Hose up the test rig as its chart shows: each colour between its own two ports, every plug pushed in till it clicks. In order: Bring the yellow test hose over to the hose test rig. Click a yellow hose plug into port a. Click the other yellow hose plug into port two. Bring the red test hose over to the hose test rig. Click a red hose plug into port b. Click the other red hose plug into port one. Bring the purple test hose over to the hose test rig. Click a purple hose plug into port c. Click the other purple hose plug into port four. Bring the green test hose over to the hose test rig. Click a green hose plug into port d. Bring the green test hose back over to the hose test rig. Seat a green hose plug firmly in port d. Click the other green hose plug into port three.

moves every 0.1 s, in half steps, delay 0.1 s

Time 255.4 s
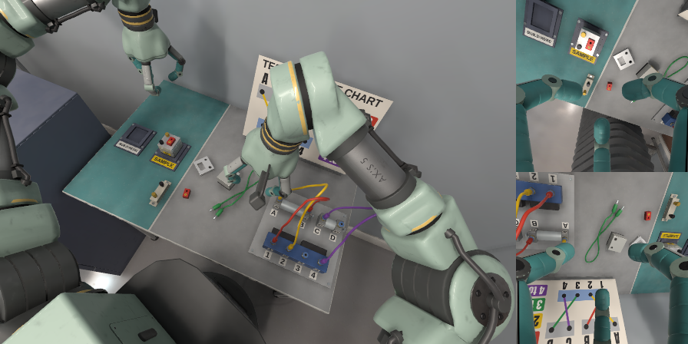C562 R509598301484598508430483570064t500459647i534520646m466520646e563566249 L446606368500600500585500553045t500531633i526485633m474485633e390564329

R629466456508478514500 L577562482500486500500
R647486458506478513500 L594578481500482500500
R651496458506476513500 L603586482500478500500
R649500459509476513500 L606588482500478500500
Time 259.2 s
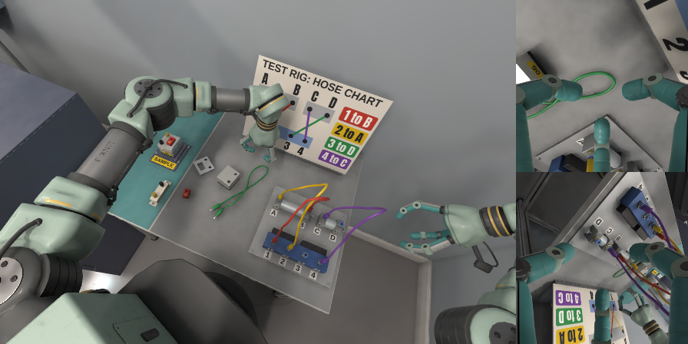C562 R606634284448585507415448511065t500459647i535520646m466520646e584585232 L516664358500600500551501586044t500531633i526485633m474485633e449594339

L502552489500514500500t500494500i495503500m504502500
L505572489501518498500t500496500i495502500m505502500
L505582489501518498500t500501500i498501500m502501500
L504578490501514498500t500500499i497502498m503502498
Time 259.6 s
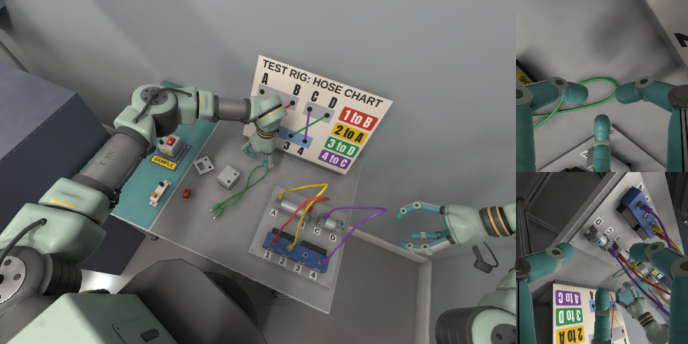C562 R606634284448585507415448511065t500459647i535520646m466520646e584585232 L517674357500600500559500581031t500523633i520488633m479488633e450599338

L503564492500510500500t500499500i499501500m502501500
L499546494t500500499i498501499m502501499
L498526496t500497499i495502498m504502498
L497514498t500499500i499500500m501500500
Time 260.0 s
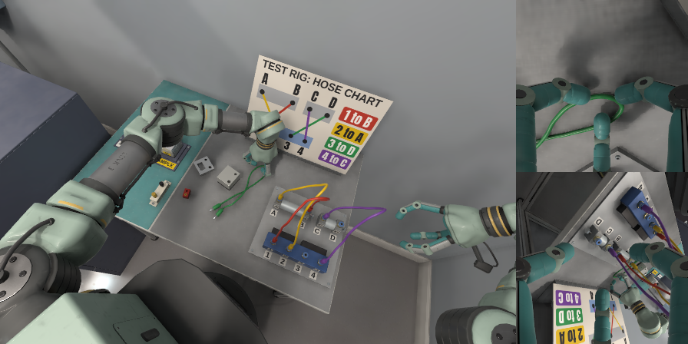C562 R606634284448585507415448511065t500459647i535520646m466520646e584585232 L518685356500600500563501577028t500523632i518489632m481489632e452606337

Lt500498500i497501499m503501499
Lt500500501i501500501m499500501
Li502499501m499500501
Lt500496501i497502502m502502502
Lt500495500i497502501m503502501
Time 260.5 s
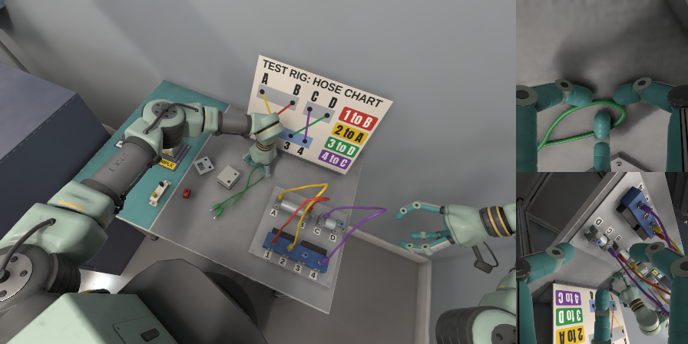C562 R606634284448585507415448511065t500459647i535520646m466520646e584585232 L518687356500600500563500577025t500522632i517490632m483490632e452608336

Lt500495500m504502500
Lt500495500i495503500m505502500
Lt500496500m504502500
Lt500496500i495503500m504502500
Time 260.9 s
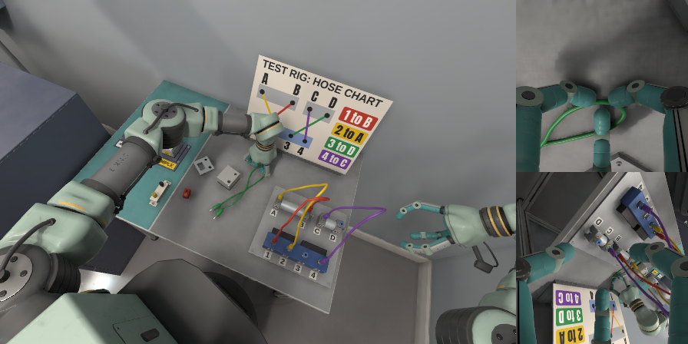C562 R606634284448585507415448511065t500459647i535520646m466520646e584585232 L518687356500600500563500577014t500515633i513493633m487492633e452608336

Lt500496500i495503500m504503500
Lt500496500i495503500m504503500
Lt500496500i495503500m504503500
Lt500495500i495503499m505503499
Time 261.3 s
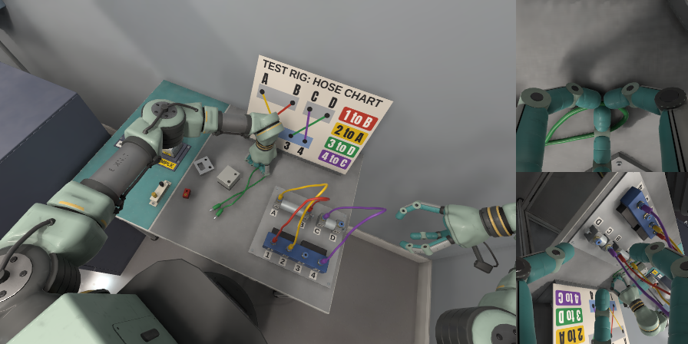C562 R606634284448585507415448511065t500459647i535520646m466520646e584585232 L518687356500600500563500578005t500511633i509495634m490495634e452608336

Lt500494500i494504499m506503499
L499498497t500498499i497502498m503501498
L497496498t500495496i493504495m507504495
L497490498t500493494i489506492m510506492
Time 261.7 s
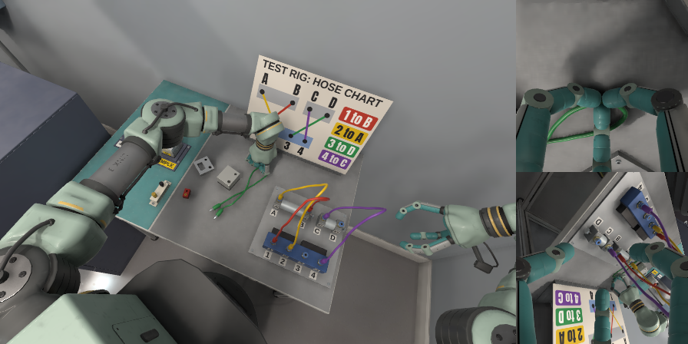C562 R606634284448585507415448511065t500459647i535520646m466520646e584585232 L518686356500600500563500578004t500510635i508495635m491495635e452607336

L497478498t500491494i488507491m511507492
R491496492 L499464497
L499462497m511506492
L499466497
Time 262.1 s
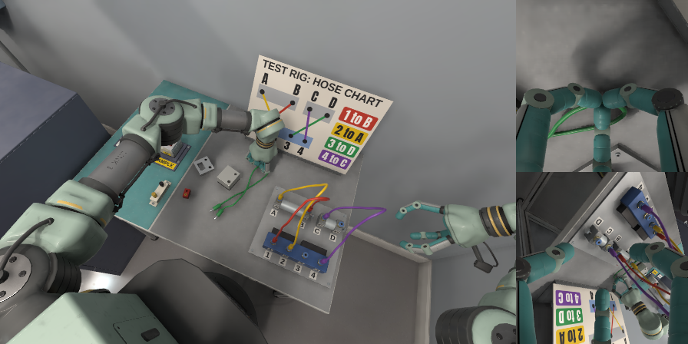C562 R606634284448585507415448511065t500459647i535520646m466520646e584585232 L518683356500600500563500577003t500509634i508496635m492495635e451606337

L499476497
hold
hold
hold
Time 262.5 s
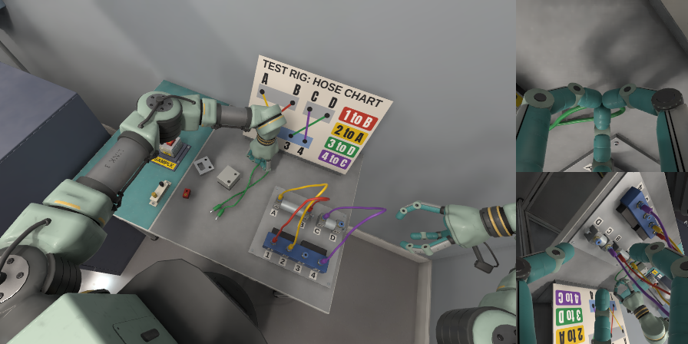C562 R606634284448585507415448511065t500459647i535520646m466520646e584585232 L518679356500600500563500577003t500509634i508496635m491495635e451603337

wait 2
L493486496
L491472492
L486444489
L483420482
